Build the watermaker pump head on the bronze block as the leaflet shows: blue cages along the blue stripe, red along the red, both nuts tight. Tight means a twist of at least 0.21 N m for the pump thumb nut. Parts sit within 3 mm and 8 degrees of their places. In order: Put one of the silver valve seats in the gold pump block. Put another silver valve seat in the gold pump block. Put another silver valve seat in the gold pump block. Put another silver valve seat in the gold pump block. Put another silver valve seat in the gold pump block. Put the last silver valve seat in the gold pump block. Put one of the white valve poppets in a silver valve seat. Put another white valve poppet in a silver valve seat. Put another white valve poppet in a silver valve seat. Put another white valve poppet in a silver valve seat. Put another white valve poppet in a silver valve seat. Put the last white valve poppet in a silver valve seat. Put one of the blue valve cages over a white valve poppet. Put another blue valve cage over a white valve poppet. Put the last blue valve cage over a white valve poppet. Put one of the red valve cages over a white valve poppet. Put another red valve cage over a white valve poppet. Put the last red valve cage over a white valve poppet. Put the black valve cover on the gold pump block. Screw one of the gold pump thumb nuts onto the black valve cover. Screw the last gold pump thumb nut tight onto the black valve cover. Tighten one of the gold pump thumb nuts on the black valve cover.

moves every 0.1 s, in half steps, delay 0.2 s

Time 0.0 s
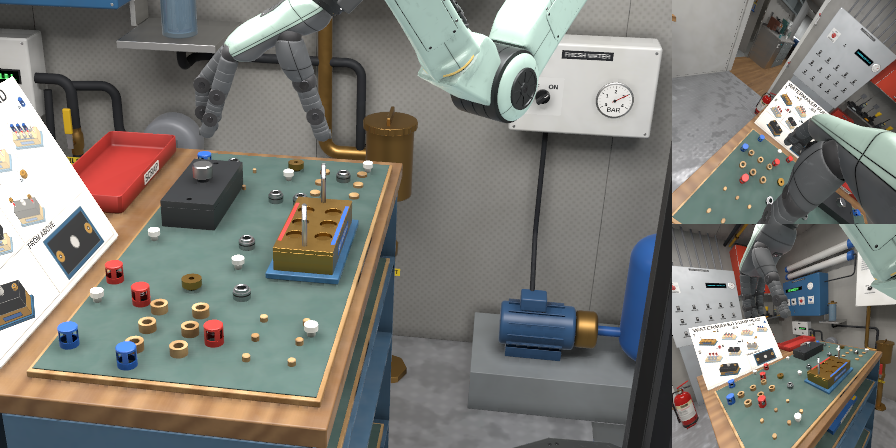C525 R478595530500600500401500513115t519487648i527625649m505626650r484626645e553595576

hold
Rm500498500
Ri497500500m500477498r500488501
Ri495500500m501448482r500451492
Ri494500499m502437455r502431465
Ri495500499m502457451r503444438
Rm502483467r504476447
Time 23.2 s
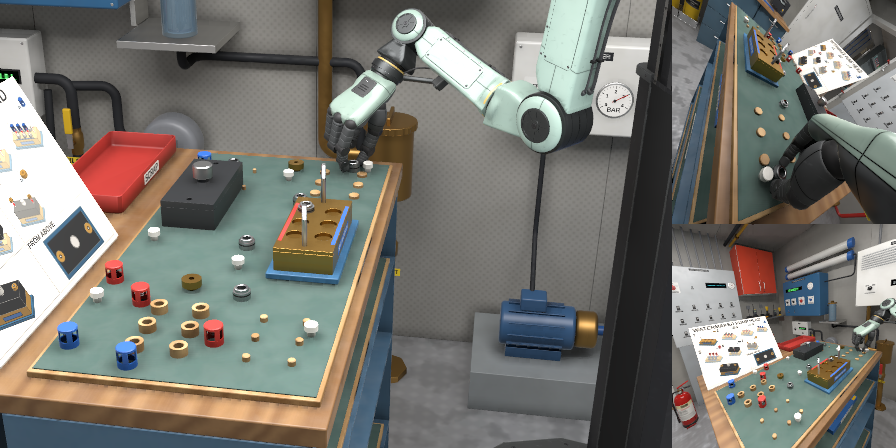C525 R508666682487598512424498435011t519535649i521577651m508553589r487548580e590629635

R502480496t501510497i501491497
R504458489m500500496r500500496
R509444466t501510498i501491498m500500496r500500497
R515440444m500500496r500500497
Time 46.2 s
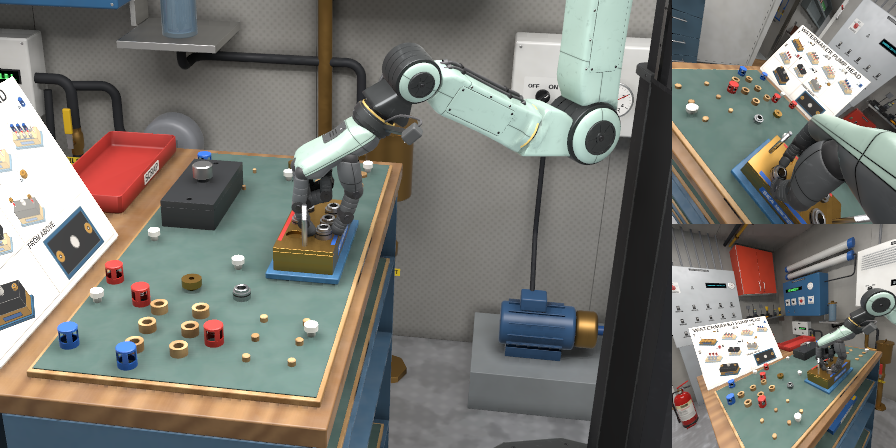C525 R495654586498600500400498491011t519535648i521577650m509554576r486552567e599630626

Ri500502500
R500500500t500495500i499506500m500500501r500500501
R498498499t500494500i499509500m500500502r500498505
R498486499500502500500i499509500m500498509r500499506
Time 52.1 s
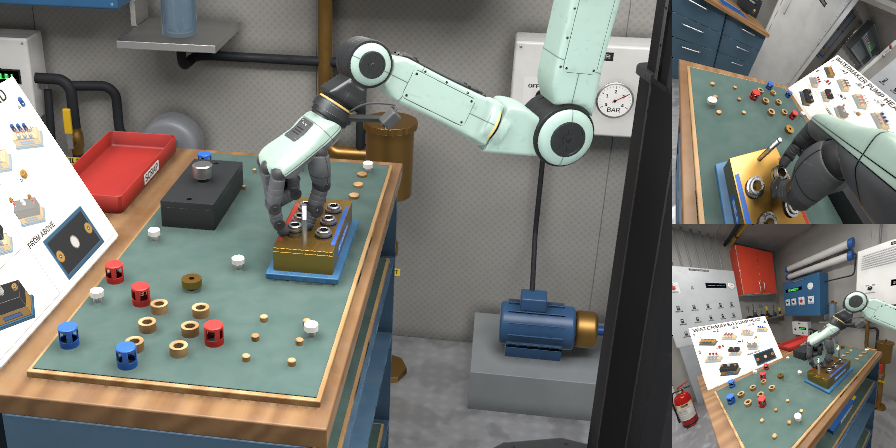C525 R484654587498600499413498451011t520536648i521577650m508554576r487552567e587629624

hold
Rt500497500
R500498500i500501499
R500482500500502500500t500497500
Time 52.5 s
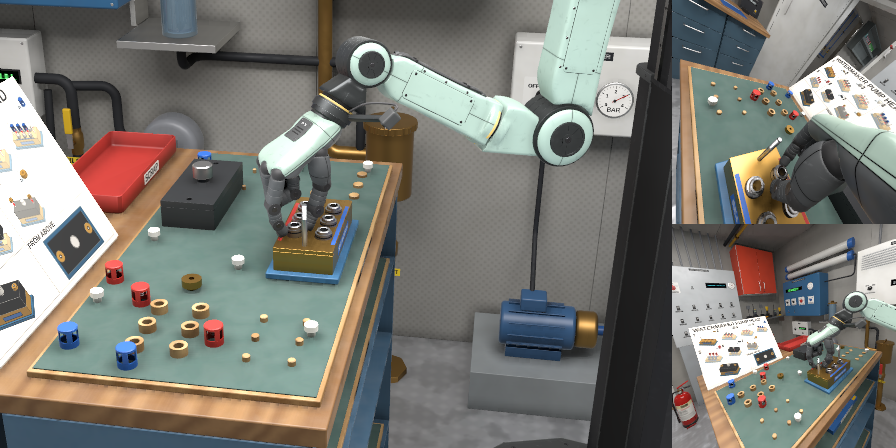C525 R484654587498600499413498451012t520535648i521579650m508554576r487552567e587629624

R501462503500504500500i500501500m500499502r500499502
R505442519500508500500t500499501m500499506r500498506
R513430543500510500500i500501501m500498509r500499506
R521440569500512500500m500499507r500499507
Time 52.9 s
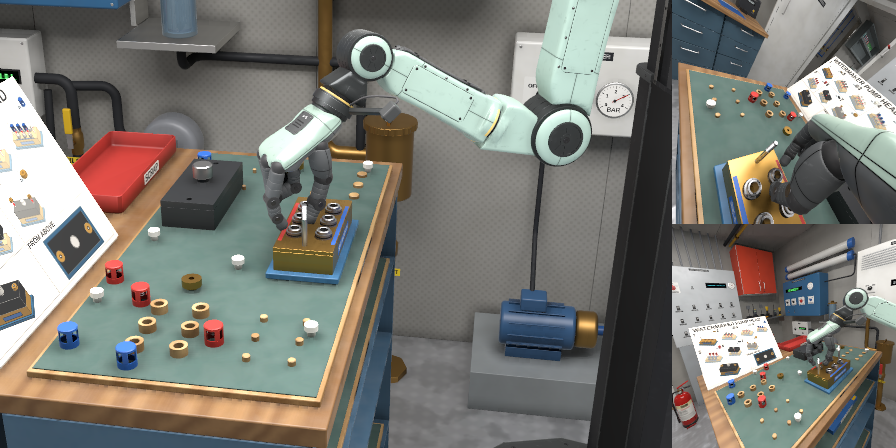C525 R485648588498600499412498453016t520532648i521580649m508553578r487551569e586629624

R529458589501512498500m500501504r500499506
R531476597501512498500t500499500m500500503r500498505
R531488602501512498500m500500503r500499503
R533498602501512498500
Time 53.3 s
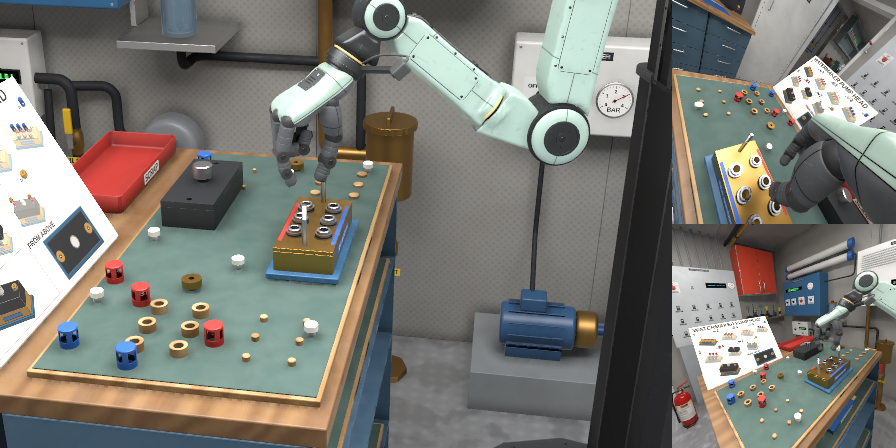C525 R490637604498600499408497461016t520532649i521581650m508553586r487549578e588629626

R533502602501512498500m500501502
R534510601501510498500
R533514602503510499500
R533518602503512499500
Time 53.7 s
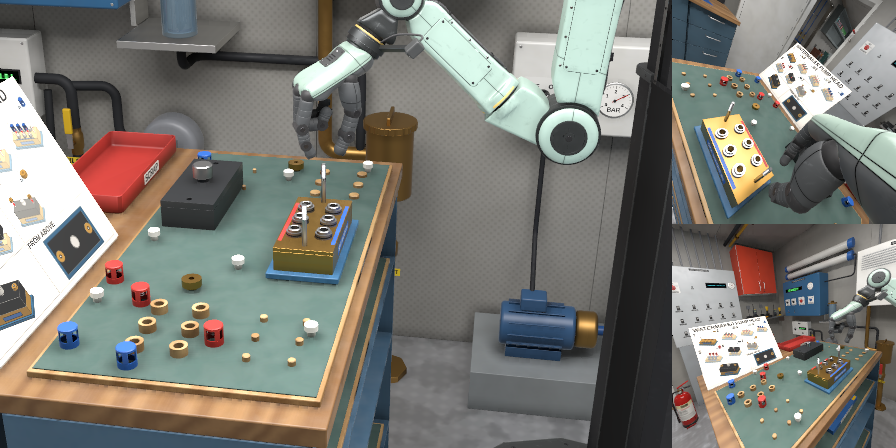C525 R497636627498600498405497470017t519531649i521581650m508553589r487548580e595630627

R532520600503512499500
R532526600501512498500
R532532600501510498500
R531536597503510499500
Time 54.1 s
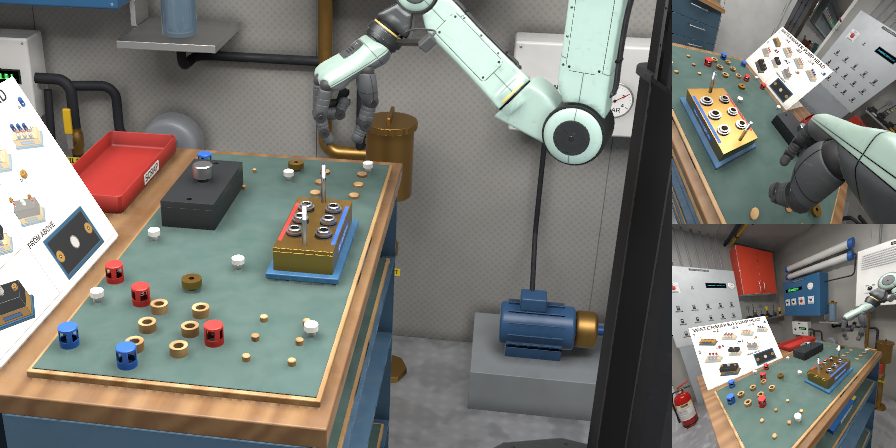C525 R505640649497600499403497478017t519531649i521581650m508553589r487548580e598630626

R530540594504512497500
R529550589504512497500
R525558580503512499500
R517558555503510499500
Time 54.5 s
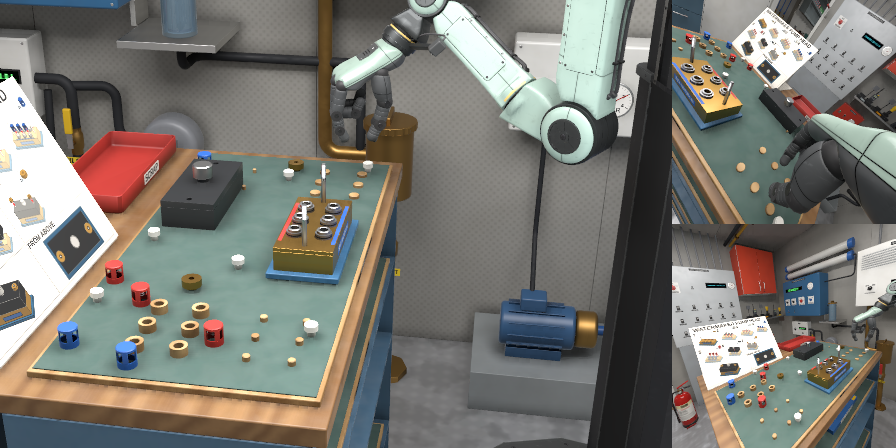C525 R511648670498600499401498486017t519531649i521581650m508553589r487548580e597630626

R512550532501508498500
R506530515
hold
hold
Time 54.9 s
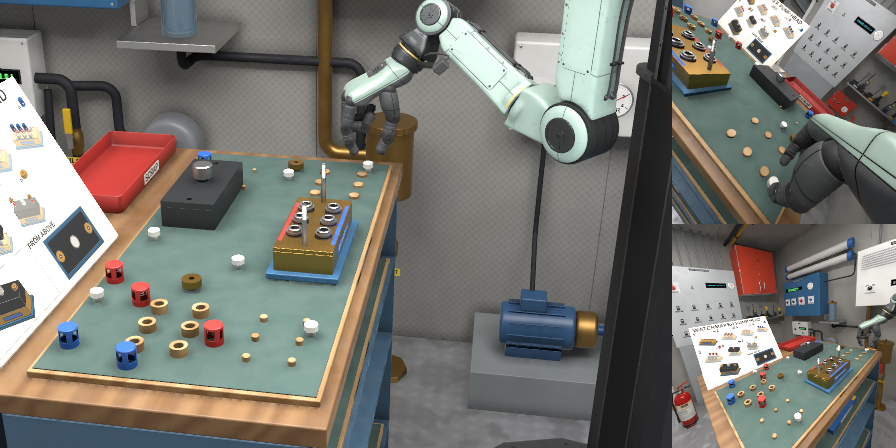C525 R515660680499600499400498492017t519531649i521581650m508553589r487548580e598630625

hold
R499522502502500501500t500504500i500497500
R499538502t500507500i500493500
R500528500t500510500i500495500
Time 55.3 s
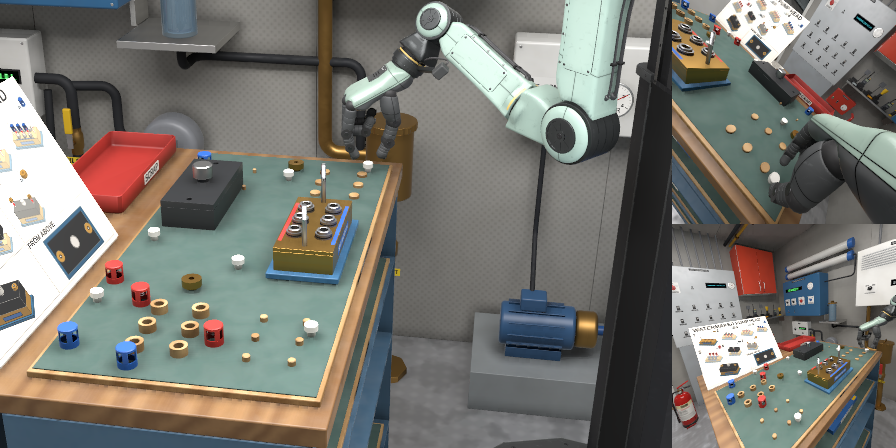C525 R515661681498600500400498492017t519531649i521581650m508553589r487548580e598630625

R500510500t500504500i501495500
Rt500504500i501495500
Rt500502499i500497499
Rt501506498i501494498m500500497r500500498
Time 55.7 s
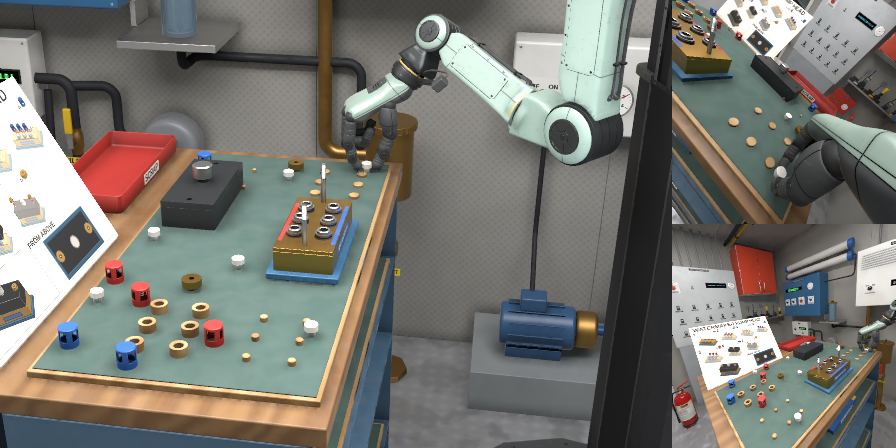C525 R515666681498600500400498492006t520539649i521575650m508553589r487548580e599630624

R498496499t501510497i501491497m500499496r500500496
R498480492m500500496
R494462483i501491497m500500496r500500496
R486450460m500500496r500500497
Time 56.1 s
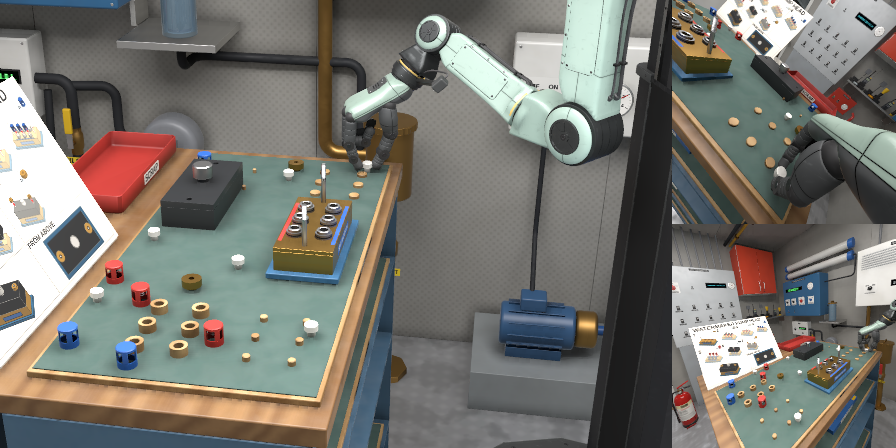C525 R515665681498600500400498492004t520540648i521573650m508552586r487548577e599630624

R478444440500498500500t501510497m500500496r500500497
R474444426m500500496r500501497
R472448423500498500500
R469452419t501509498m500500497r500501497
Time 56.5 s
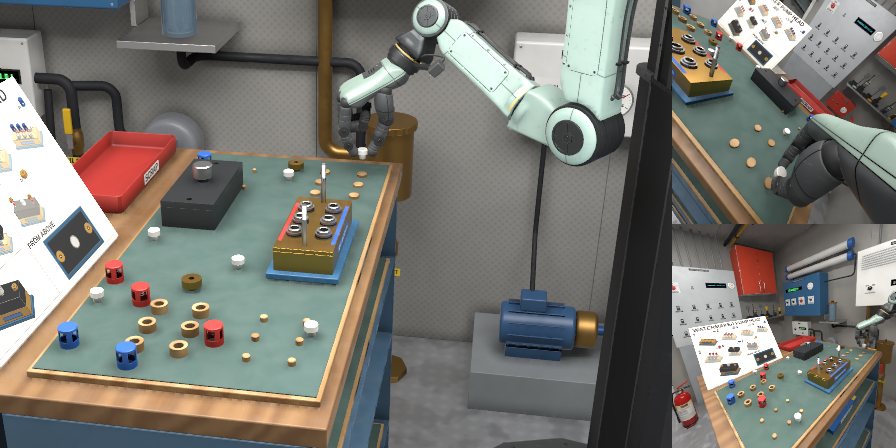C525 R511654670498600501400498492004t520540648i521573650m508553581r487548573e600630623

R469456419497498501500m500500497r500501497
R469460419497496501500
R468462416m500501498r500501498
R468466414
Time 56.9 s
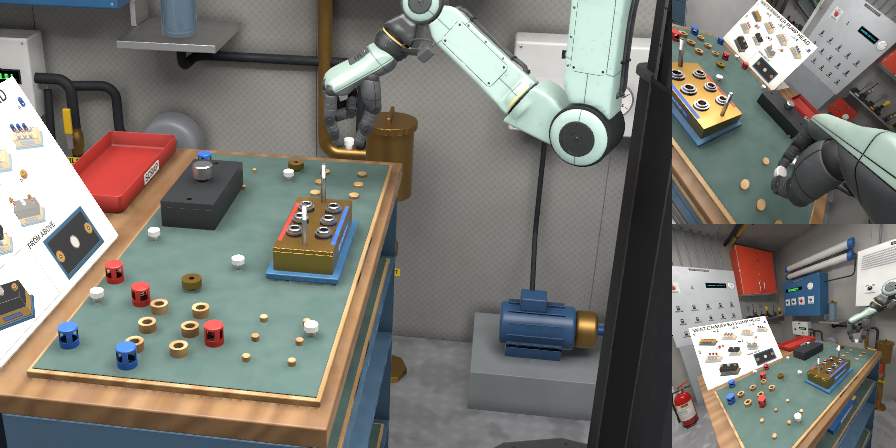C525 R504643652498600501400498490004t520540648i521573650m509553577r487550569e600630625

R466470413500498500500
R466476413498496499500
R467482411497496501500
R467498411
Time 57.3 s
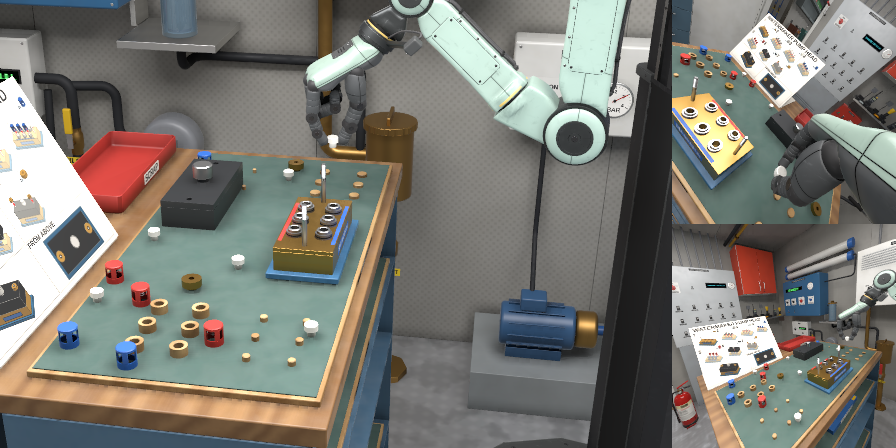C525 R497636633499600501401499489004t520540649i521573650m509554576r487551567e594630627

R468514414499498502500
R476542432497496501500
R482562454
R491562479
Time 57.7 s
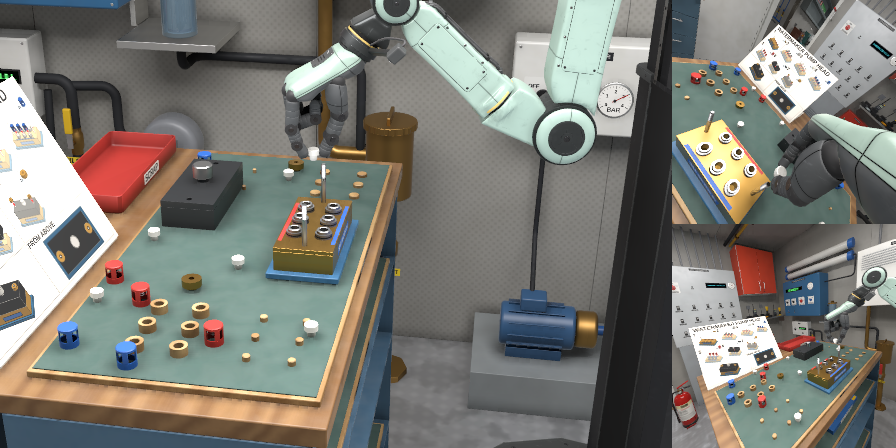C525 R489637614499600501401499487004t520540649i521573650m509554576r487551567e590630625

R497548496
R501526503
hold
hold
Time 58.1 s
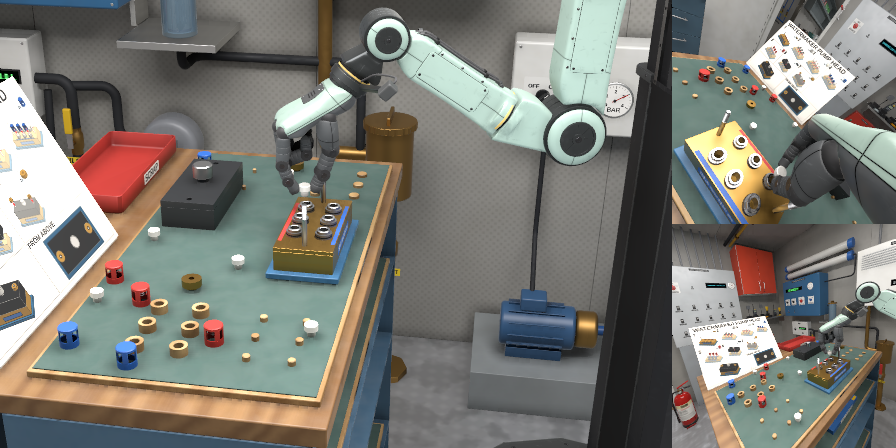C525 R487649610499600500401499486004t520540649i521573650m509554576r487551567e594630626

R500500500
hold
R502504501
R504508502
R502512501
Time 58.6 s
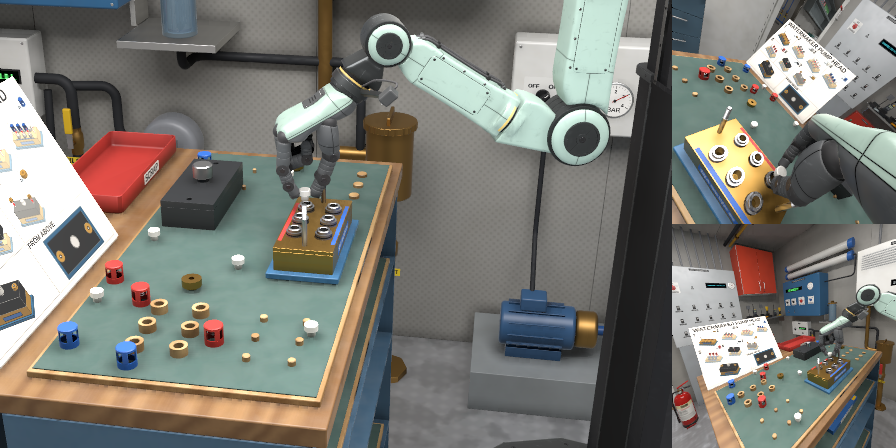C525 R488649610498600500401498486004t520540649i521573650m509554576r487551567e595630626

R500514500
R500514500
R500512500
hold
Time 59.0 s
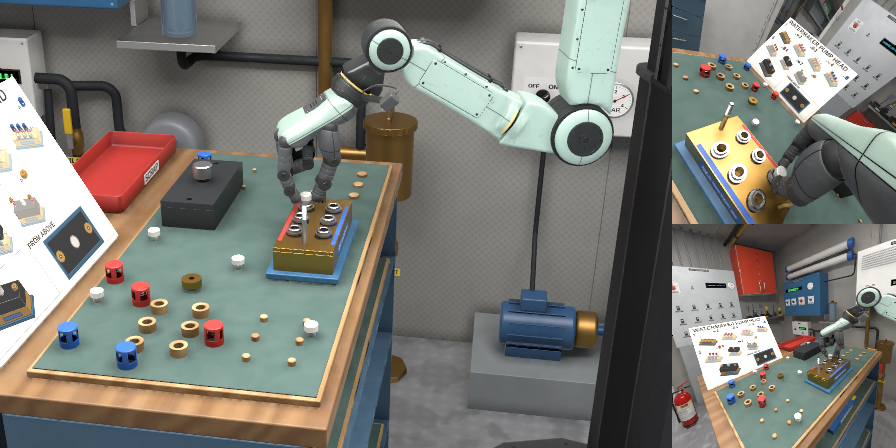C525 R488652610498600500401498486004t520540649i521573650m509554576r487551567e597630626

hold
hold
R500500500500498500500t500507498i501493498r500501500
R500500500500496500500t500502499i500498499r500501500
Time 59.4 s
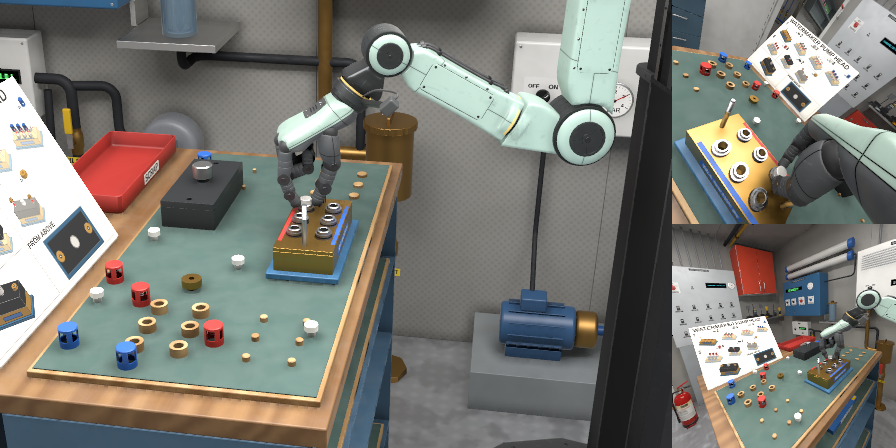C525 R488653610498600500401498486004t520540649i521573650m509554576r487551567e597630626

R500500500500496500500t500499500i500501500r500499500
Rr500499500
Rt500499500i500501500
Rt500499500
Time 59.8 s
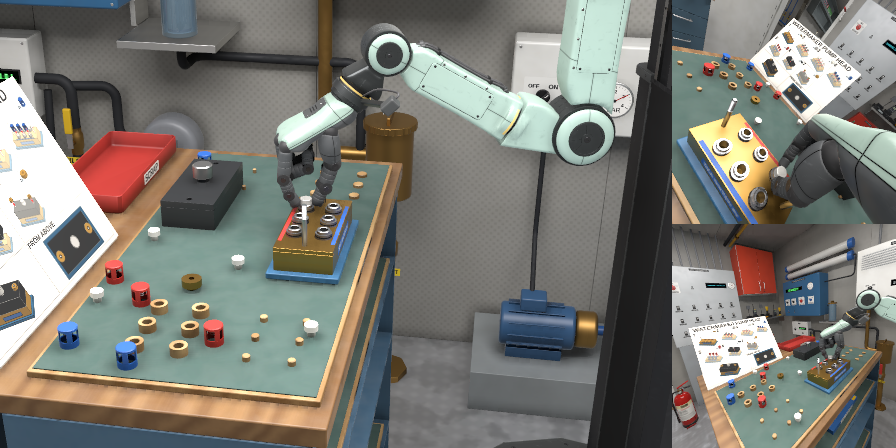C525 R488653610498600500401498484007t520539649i521575650m509554576r487551567e597630626

Rt500497500i499503500
R500496500t500493500i499506500m500499503r500499504
R500482500500502500500m500500505r500499506
R500466500500504500500m499499509r500498508
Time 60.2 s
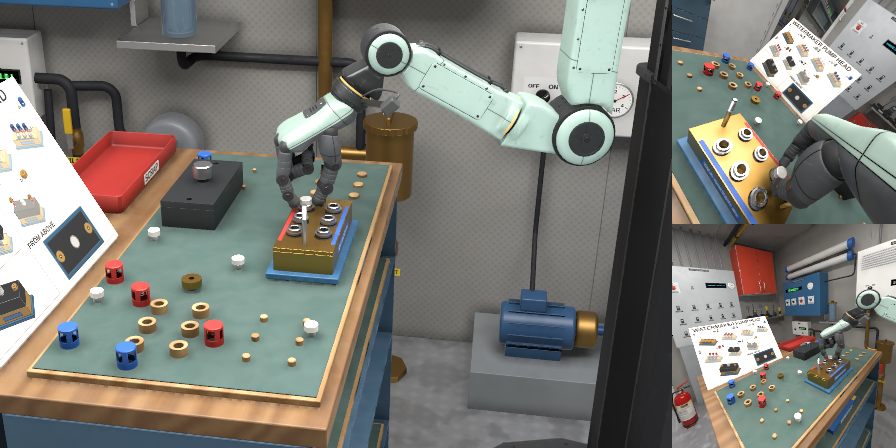C525 R488653610498600500401498484012t520535649i520578650m509554576r487550568e597630626

R500444500r500499507
R499426506502498501500m500501504r500499505
R493434533500488500500m500500503r500500503
R488456564501480498500m500500503r500500502
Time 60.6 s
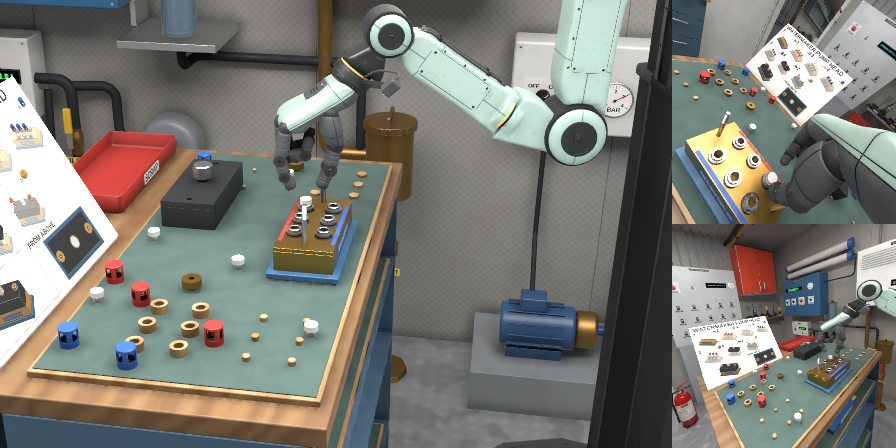C525 R488641610497600500401497485017t519531649i520582650m508553585r487548578e592630625

R483486584501476498500m500500503
R484512592501476498500m500500502
R484526592500478500500m500500502
R485532590500480500500
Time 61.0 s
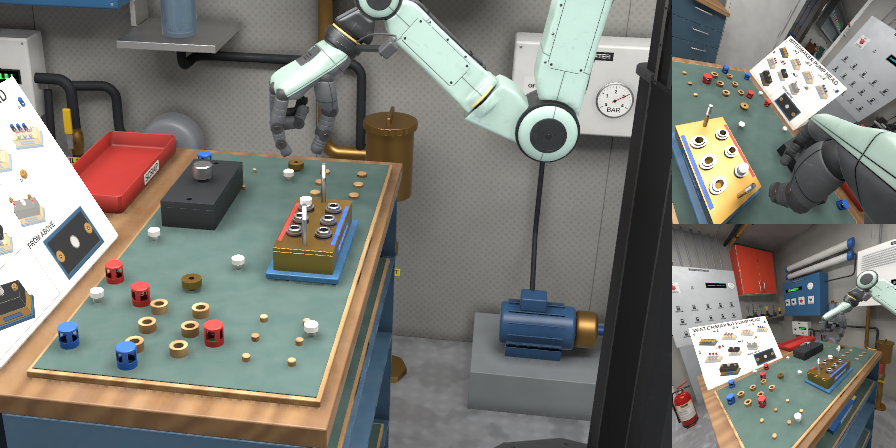C525 R485637627498600500405498468017t520531649i520582650m508553588r487548579e583629629

R486538588501482498500
R484540587501482498500
R484544587500480500500
R485546585502480501500
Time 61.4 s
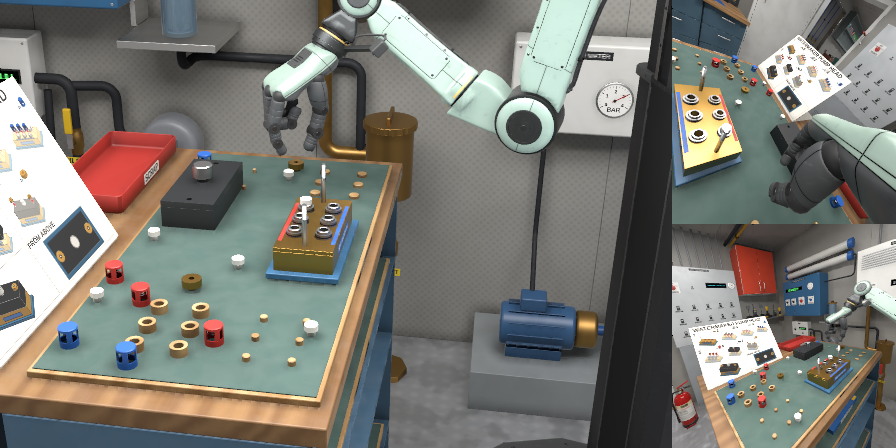C525 R482645647499600499411499454017t520531649i520582650m508552589r487548579e577627635

R485546581502482501500
R487546573502482501500
R490542556502482501500
R493534537502486501500
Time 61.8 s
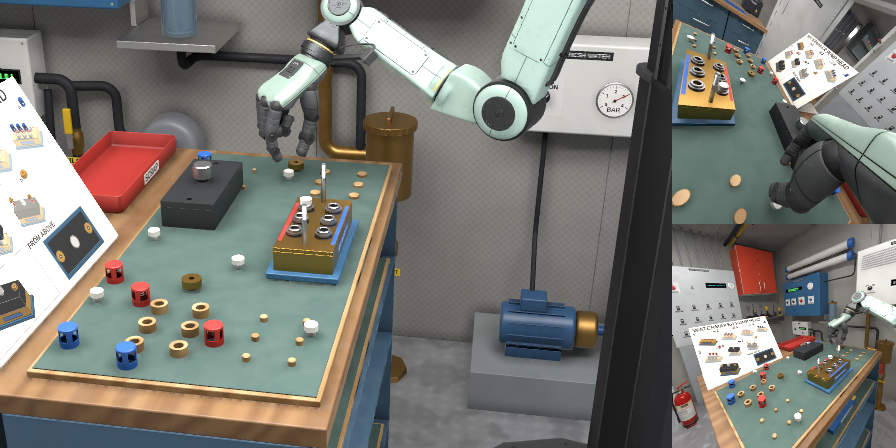C525 R479656665498600499419498441017t520531649i520582650m508552589r487548579e570625643

R498518517502492501500
hold
hold
hold
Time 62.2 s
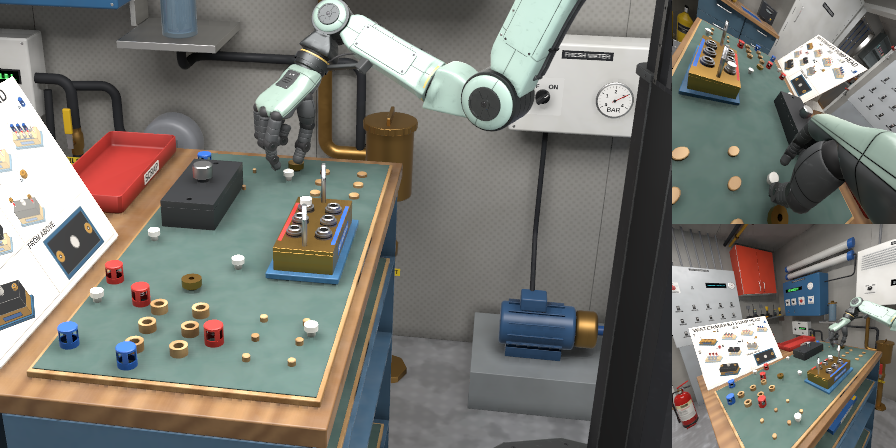C525 R478660670498600499424498435017t520531649i520582650m508552589r487548579e568623647

hold
R499522502499500497500t500503500i500497500
R499538502t500507500i501494500
R500528500t500509500i501491500
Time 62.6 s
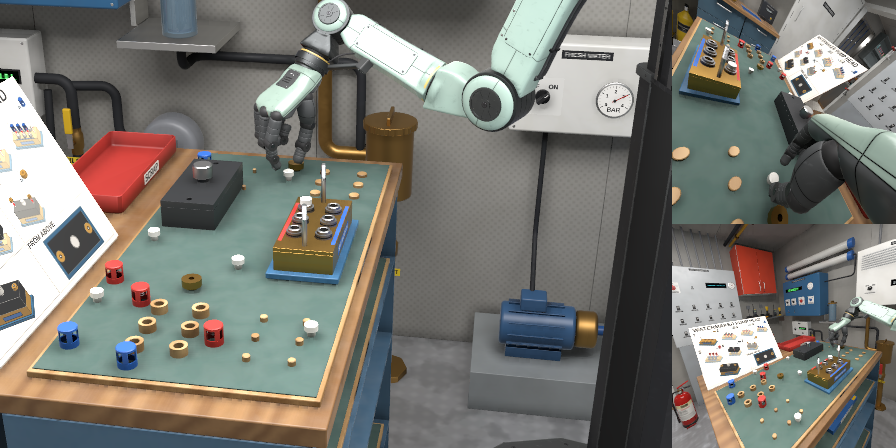C525 R478662670499600499424498435016t520532649i520581650m508552589r487548579e568623646

R500510500t500504500i501496500
Rt500504500i500496500
Rt500501500i500498500
Rt500505498i500494498m500500498r500500498
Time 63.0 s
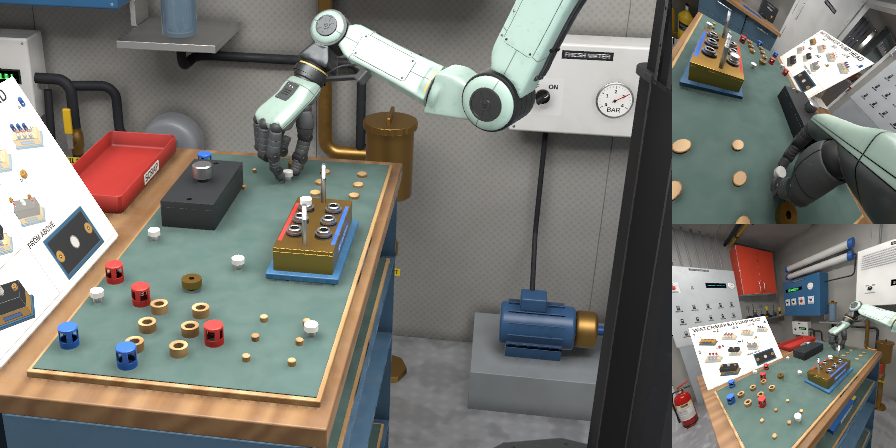C525 R478666670499600499424499435005t520539649i521574650m508553590r487548579e568623646

R500496500t501508497i502491497m500499496r500500496
R500478496t501509497
R505454487i501492498m500500496r500500496
R511436467500498500500m500500496r500500497
R517430448500494500500m500500496r500500497
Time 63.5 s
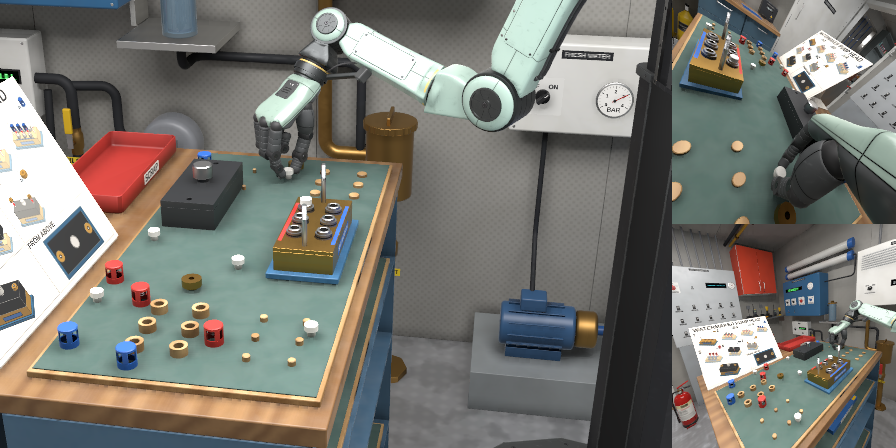C525 R478662669499600499424499435004t520540648i522573650m508552586r487548576e568623646

R523432433m500500496r500501497
R526438423498496499500
R528444417498494499500m500500496r500501497
R529452413499494497500
